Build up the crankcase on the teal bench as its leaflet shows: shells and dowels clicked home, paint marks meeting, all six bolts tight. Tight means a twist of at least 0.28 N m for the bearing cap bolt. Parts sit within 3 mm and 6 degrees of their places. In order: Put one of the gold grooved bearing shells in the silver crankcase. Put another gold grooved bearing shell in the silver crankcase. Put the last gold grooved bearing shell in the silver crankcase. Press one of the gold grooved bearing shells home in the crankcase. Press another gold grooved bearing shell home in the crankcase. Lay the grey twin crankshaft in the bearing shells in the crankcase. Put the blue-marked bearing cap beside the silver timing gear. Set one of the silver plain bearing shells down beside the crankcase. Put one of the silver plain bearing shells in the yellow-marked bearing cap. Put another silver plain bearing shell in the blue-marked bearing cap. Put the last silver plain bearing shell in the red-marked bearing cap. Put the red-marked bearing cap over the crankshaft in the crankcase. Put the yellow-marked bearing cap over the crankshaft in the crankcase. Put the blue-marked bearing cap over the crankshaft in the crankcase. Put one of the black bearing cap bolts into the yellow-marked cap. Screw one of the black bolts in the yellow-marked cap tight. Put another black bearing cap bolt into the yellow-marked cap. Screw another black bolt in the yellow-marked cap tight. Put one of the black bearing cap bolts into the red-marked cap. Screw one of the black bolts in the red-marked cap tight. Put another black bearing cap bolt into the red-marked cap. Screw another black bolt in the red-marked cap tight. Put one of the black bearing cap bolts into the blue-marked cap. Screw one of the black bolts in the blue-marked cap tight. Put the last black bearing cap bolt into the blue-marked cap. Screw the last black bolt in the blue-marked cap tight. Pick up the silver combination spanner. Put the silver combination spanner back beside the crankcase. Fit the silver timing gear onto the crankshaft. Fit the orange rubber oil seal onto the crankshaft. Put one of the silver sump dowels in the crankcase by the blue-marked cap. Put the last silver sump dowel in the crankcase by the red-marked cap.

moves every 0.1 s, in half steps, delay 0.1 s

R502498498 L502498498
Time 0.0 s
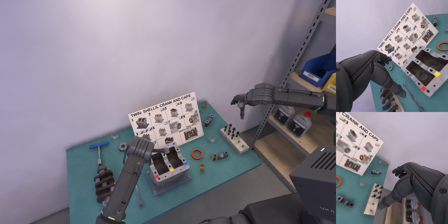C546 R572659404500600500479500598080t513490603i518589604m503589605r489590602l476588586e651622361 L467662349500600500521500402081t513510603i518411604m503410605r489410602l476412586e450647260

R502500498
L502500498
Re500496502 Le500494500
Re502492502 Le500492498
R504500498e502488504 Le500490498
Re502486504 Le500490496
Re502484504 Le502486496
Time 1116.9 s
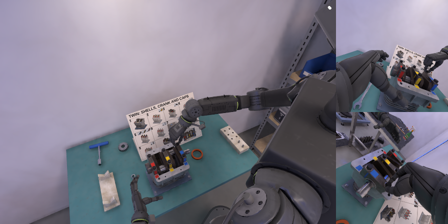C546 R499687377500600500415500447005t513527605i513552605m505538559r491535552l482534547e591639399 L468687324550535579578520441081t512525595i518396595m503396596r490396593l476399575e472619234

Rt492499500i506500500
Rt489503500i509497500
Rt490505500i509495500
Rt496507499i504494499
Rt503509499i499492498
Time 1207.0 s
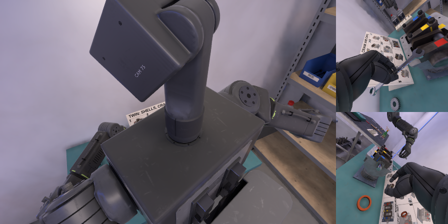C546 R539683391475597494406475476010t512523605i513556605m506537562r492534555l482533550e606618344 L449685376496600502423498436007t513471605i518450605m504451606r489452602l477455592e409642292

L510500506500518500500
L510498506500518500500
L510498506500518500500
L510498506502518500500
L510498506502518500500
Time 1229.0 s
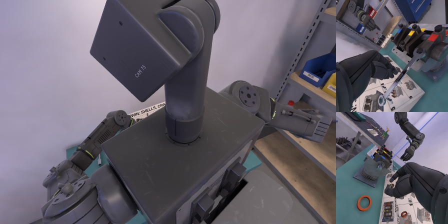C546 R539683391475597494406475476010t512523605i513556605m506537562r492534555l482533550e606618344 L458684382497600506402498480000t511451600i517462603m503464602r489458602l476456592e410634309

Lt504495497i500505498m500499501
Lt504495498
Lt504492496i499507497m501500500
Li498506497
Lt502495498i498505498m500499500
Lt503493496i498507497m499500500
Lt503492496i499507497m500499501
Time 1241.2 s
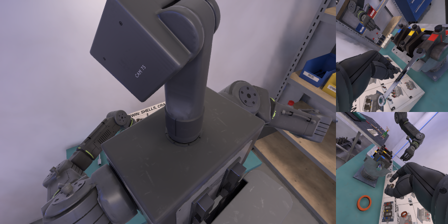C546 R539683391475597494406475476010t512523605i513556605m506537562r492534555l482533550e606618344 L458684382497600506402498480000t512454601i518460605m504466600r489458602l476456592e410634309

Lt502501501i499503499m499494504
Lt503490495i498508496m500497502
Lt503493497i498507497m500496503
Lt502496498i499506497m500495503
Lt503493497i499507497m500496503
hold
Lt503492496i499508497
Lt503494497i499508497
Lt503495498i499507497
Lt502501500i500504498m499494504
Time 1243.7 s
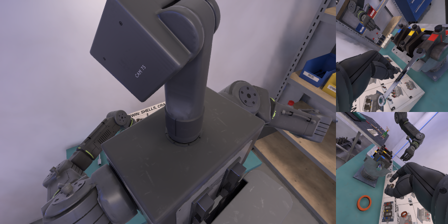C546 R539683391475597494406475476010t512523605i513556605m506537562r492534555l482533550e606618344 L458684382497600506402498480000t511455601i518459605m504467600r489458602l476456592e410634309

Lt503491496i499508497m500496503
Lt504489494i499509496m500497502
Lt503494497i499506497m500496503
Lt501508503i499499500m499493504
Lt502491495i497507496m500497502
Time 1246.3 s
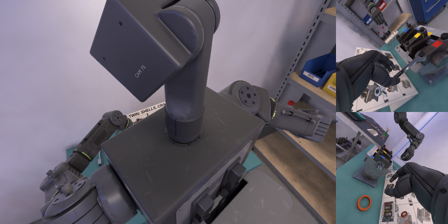C546 R539683391475597494406475476010t512523605i513556605m506537562r492534555l482533550e606618344 L455683381501600496407500463026t513480605i517441606m503441606r489441602l477439592e409634307

L500506496
L500512496
L500518496
L500518496
L500518496
L500514496
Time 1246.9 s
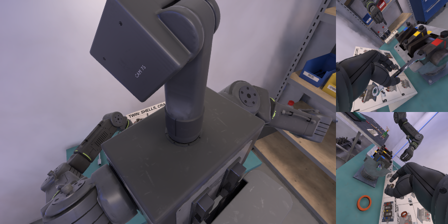C546 R539683391475597494406475476010t512523605i513556605m506537562r492534555l482533550e606618344 L455686381501600496407500463026t513480605i517441606m503441606r489441602l477439592e409635306

L500510498
hold
hold
hold
hold
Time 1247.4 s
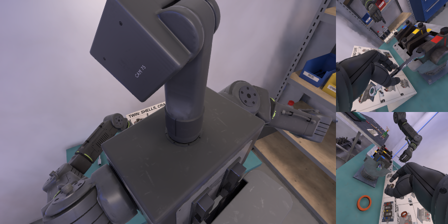C546 R539683391475597494406475476010t512523605i513556605m506537562r492534555l482533550e606618344 L455688381501600496407500463026t513480605i517441606m503441606r489441602l477439592e410635306

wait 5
Lt500493500i500506500m500506500r500505500l500503500
hold
Lt500494500i500506500m500506500r500505500l500504500
Lt500494500i500506500m500506500r500505500l500505500
Lt500495500i500506500m500506500r500505500l500505500
Lt500495500i500507500m500506500r500505500l500506499
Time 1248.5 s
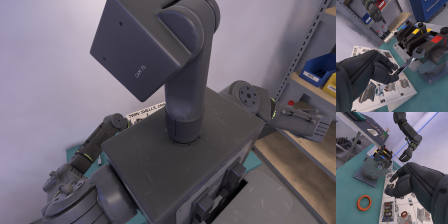C546 R539683391475597494406475476010t512523605i513556605m506537562r492534555l482533550e606618344 L455688381501600496407500463010t513472605i517449606m503450606r489448602l477444592e410635306

Lt500494500i500507500m500506500r500505500l500506499
Lt500494499i500506499m500506499r500505500l500506500
Lt500497499m500502499r500506500l500506500
Lt500493498i500505498m500502499l500505500
hold
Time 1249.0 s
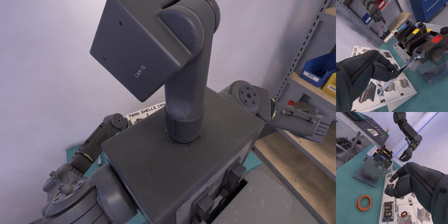C546 R539683391475597494406475476010t512523605i513556605m506537562r492534555l482533550e606618344 L455688381501600496407500463000t513466604i518457606m503457605r489456602l477454592e410635306

hold
Lt501495498l500501500
Lt501495498i499505499m500501500
hold
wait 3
Lm500501499
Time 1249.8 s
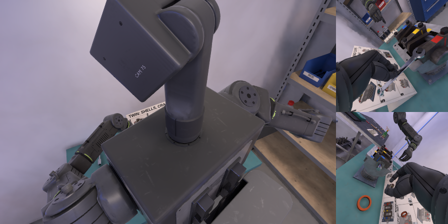C546 R539683391475597494406475476010t512523605i513556605m506537562r492534555l482533550e606618344 L455688381501600496407500463000t512464604i518457606m503458605r489458602l477456592e410635306

hold
hold
L500494496
L500490496
L500490496
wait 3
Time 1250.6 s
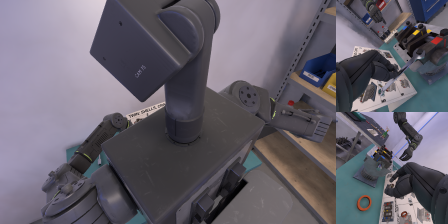C546 R539683391475597494406475476010t512523605i513556605m506537562r492534555l482533550e606618344 L455687381501600496407500463000t512464604i518457606m503458605r489458602l477456592e410635306

L498500498496500496500
L496500498494502492500t501500500i500499500m500496501r500495501l499495501
L494500500492504490500t500511501i500489501m499486502r500491500l499489501
L494500500492504488500t500517500i501484500m500485500r500482500l500484500
Lt500516500i500485500m501489499l501487499
Li500490499m501491499r501490500l501492499
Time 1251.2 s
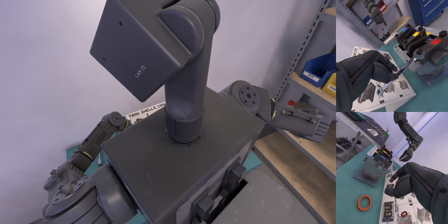C546 R539683391475597494406475476010t512523605i513556605m506537562r492534555l482533550e606618344 L454687381505600493407502464006t512470605i518452606m502450606r489451602l476449593e411635308

Ll501495500
L500498496
hold
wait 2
L500506496
L500512496
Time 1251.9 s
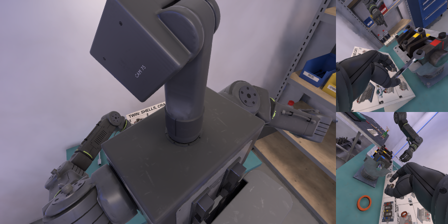C546 R539683391475597494406475476010t512523605i513556605m506537562r492534555l482533550e606618344 L454687381508599491406504465032t512483605i518439605m503438605r490438602l477436592e411635308

L502520496
L502522496
L502524494
L502524494
L502522494
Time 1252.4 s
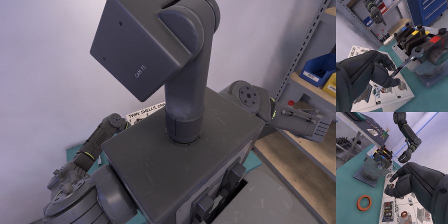C546 R539683391475597494406475476010t512523605i513556605m506537562r492534555l482533550e606618344 L454691381508599491406504465032t512483605i518439605m503438605r490438602l477436592e413636308

L502518496
L500514496
L500510496
L500506496
hold
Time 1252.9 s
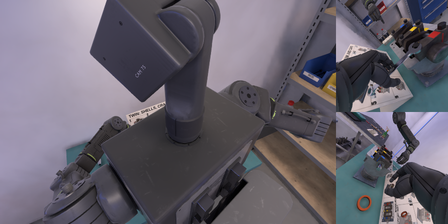C546 R539683391475597494406475476010t512523605i513556605m506537562r492534555l482533550e606618344 L455694380508599491406504465032t512483605i518439605m503438605r490438602l477436592e414637308

hold
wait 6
Lt500497500i500502500m500502500r500503500l500501500
Lt500491500i500508500m500507500r500508500l500506500
Lt500487500i500512500m500511500r500512500l500511500
Lt500490500i500510500m500511500r500506500l500511500
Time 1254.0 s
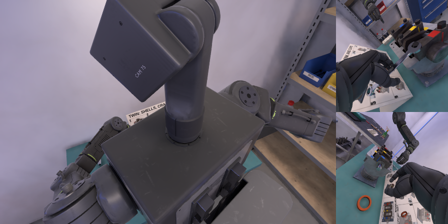C546 R539683391475597494406475476010t512523605i513556605m506537562r492534555l482533550e606618344 L455695380508599491406504465026t513480605i518441605m503441605r490442603l477438592e414637308

Lt500496499i500503499m500501500r500505499
Lt500499500i500502500m500501500l500502500
Lt500499500i500501500r500503500l500501500
Lt501494498i500504499m500503499
Lt500499500i500501500m500501500
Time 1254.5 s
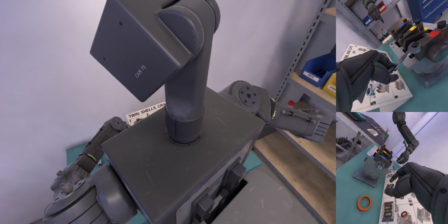C546 R539683391475597494406475476010t512523605i513556605m506537562r492534555l482533550e606618344 L455695380508599491406504465009t513471604i518450605m503448605r490450602l477449592e414637308

Lt500499500i500501500
Lt500495499i499502500m500501500
Lt500501500i499500500m500501500
Li500499500m500502500
hold
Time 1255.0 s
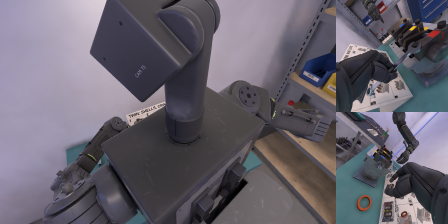C546 R539683391475597494406475476010t512523605i513556605m506537562r492534555l482533550e606618344 L455695380508599491406504465002t513467604i517453605m503450605r490452602l477449592e414637308

Lt500502501
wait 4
L500496498
L500494498500502502500
L500492498
L500490498
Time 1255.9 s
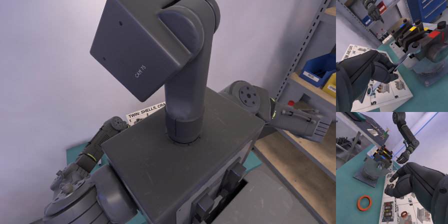C546 R539683391475597494406475476010t512523605i513556605m506537562r492534555l482533550e606618344 L455694380508599491406504465005t513470605i518452605m503452605r490452602l477449592e414637308

L500490498
L500490498500500502500
L500490498
L500490498
L500488498500500502500
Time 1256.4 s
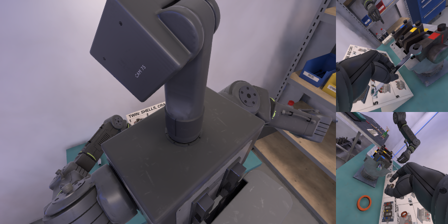C546 R539683391475597494406475476010t512523605i513556605m506537562r492534555l482533550e606618344 L455693381506599491406503466006t513471605i518451605m503452605r490452602l477449592e413637308

L500488498
L500488498t500499499i500501500
L500490498500502502500t500498499
L500492498
hold
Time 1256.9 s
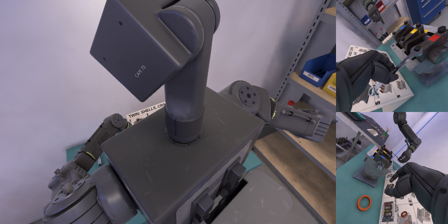C546 R539683391475597494406475476010t512523605i513556605m506537562r492534555l482533550e606618344 L455691381505599490406502466006t513470604i518451606m503452605r490452602l477449592e413636308

Li500502500
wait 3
Lt499497500i500502499
hold
hold
Lt500497499
L500496496500498500500e496492502
L500494498498498500500i499503499
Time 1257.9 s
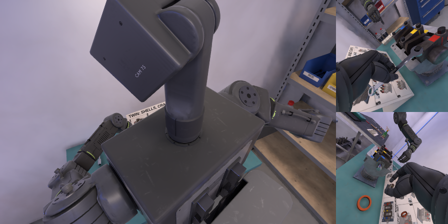C546 R539683391475597494406475476010t512523605i513556605m506537562r492534555l482533550e606618344 L455691381505599490406501466006t512470605i518451606m503452605r490452602l477449592e413636309

L500492498494496498500
L500492498492496498500
L500490496492494498500e492488510
L500490496492494498500
L500488498492494498500e490482512
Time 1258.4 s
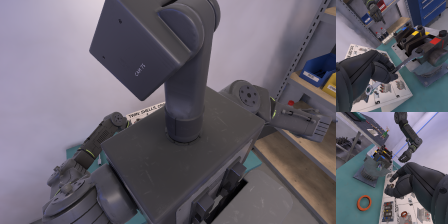C546 R539683391475597494406475476010t512523605i513556605m506537562r492534555l482533550e606618344 L455690381506599487407501464005t512469605i517451606m503452605r490452602l477449592e412634310

L500490498490494498500t501498499
L500490498490494498500i501503498
L500490496492496498500
L500490496492496498500
Lt501500500i500499500l500501500
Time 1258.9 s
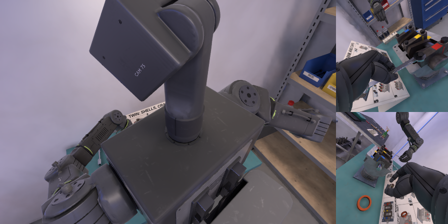C546 R539683391475597494406475476010t512523605i513556605m506537562r492534555l482533550e606618344 L455688381508598481408499460004t513469604i518452604m503452605r490452602l477449592e411631312

Lt500497499i499500500m500501500r500504500l500505500
Lt501492497i499502499m500502499
Lt501489497i499505499m500503499
Lt501491497i500506498
Lt500495498i500506498
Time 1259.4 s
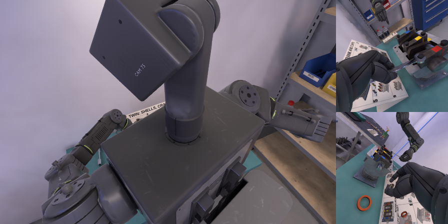C546 R539683391475597494406475476010t512523605i513556605m506537562r492534555l482533550e606618344 L455687381508597478409499459000t513464603i517452604m503454604r490455602l477454592e411631312

Lt500498499i500503499r500501500l500501500
Lt500501500
Lt500501501
Lt500501501m500499501
Li500501500
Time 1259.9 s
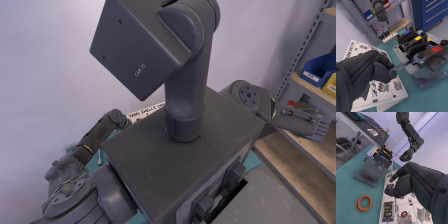C546 R539683391475597494406475476010t512523605i513556605m506537562r492534555l482533550e606618344 L455687381508597478409499459000t513464603i517454604m503455604r490456602l477455592e411631312

Lt500501500i500500501r500501500
Ll500501500
Lt500501500
Lt500501501i501500500
L498498496
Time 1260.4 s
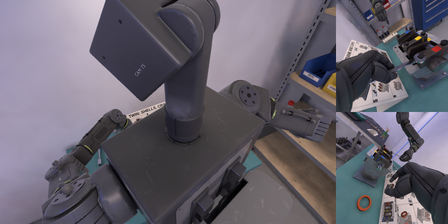C546 R539683391475597494406475476010t512523605i513556605m506537562r492534555l482533550e606618344 L455687381508597478409499459000t512466603i517453605m503454605r490457602l477455592e411631312

L496498496i500499500
Lr500501500
L496498496
L498498496
hold
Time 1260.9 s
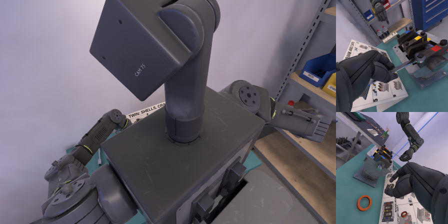C546 R539683391475597494406475476010t512523605i513556605m506537562r492534555l482533550e606618344 L454687380508597478409499459002t512468604i518452605m503454605r490458602l477456592e411631312

hold
Li500497500m500497500r500497500l500498500
Li499497500
Li499497500m500497500l500498500
Li499497500m500497500r500497500l500497500
Li500497500m500497500
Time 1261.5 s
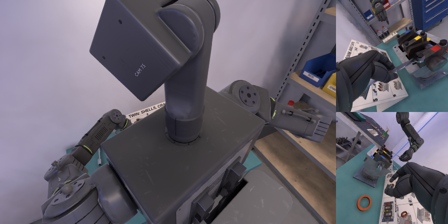C546 R539683391475597494406475476010t512523605i513556605m506537562r492534555l482533550e606618344 L454687380508597478409499459005t512468604i517448605m503451605r490456602l476454592e411631312

Lm500497500r500497500l500497500
Li501497500m500497500r500497500l500497500
Li501497500m500497500
Li500497500m500497500l501497500
Li500496500m500496500
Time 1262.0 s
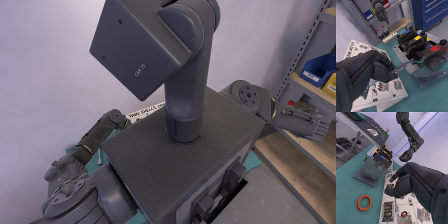C546 R539683391475597494406475476010t512523605i513556605m506537562r492534555l482533550e606618344 L454687380508597478409499459010t512468605i517444605m503446605r490451602l476449592e411631312

Lm500496500l501497500
Lm500496500
Ll501497500
Lr499500500l501496500
hold
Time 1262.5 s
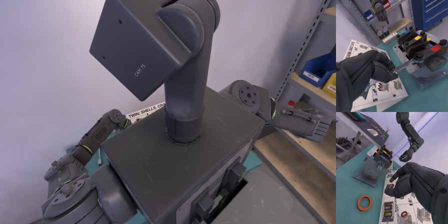C546 R539683391475597494406475476010t512523605i513556605m506537562r492534555l482533550e606618344 L454687380508597478409499459015t512468605i517440605m503441605r490451602l477445592e411631312

Lr499500499l500497500
Ll500497500
Ll500497500
Lr501501500l500497500
Lr500499499l500497500
Lr500498499
Lr499497500l500498499
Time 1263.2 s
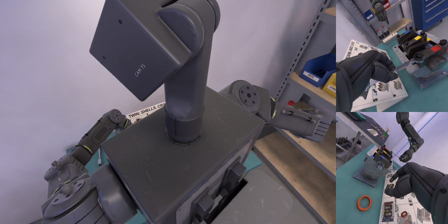C546 R539683391475597494406475476010t512523605i513556605m506537562r492534555l482533550e606618344 L454687380508597478409499459015t512468605i517440605m503441605r489449601l477438592e411631312

Ll500498499
Lt500501500
Lt500501500r500502501
Lt499500500
Lt500499500r500503500
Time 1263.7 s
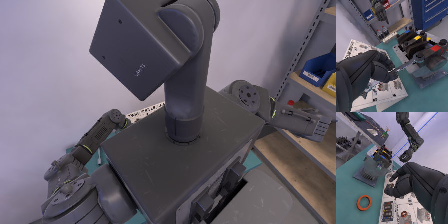C546 R539683391475597494406475476010t512523605i513556605m506537562r492534555l482533550e606618344 L454687380508597478409499459016t512469605i517440605m503441605r488446602l476436592e411631312

Lr500503499
Lr501501499
Lr501499500
hold
hold
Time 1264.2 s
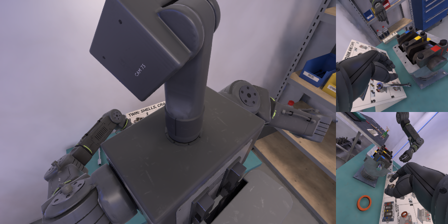C546 R539683391475597494406475476010t512523605i513556605m506537562r492534555l482533550e606618344 L454687380508597478409499459015t512468605i517440605m503441605r489449602l477436591e411631312

hold
hold
hold
hold
hold
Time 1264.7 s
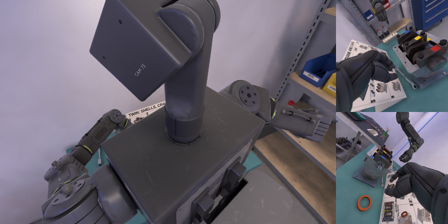C546 R539683391475597494406475476010t512523605i513556605m506537562r492534555l482533550e606618344 L454687380508597478409499459015t512468605i517440605m503441605r489448602l477436591e411631312

hold
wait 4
Lt512496499i501491501m500495502r500499500
Lt531484492i502471497m500481503r499488503l499497500
Lt539470480i504451485m500453496r498467501l496487498
Lt529460469i504453478m500441482r497446490l492473490
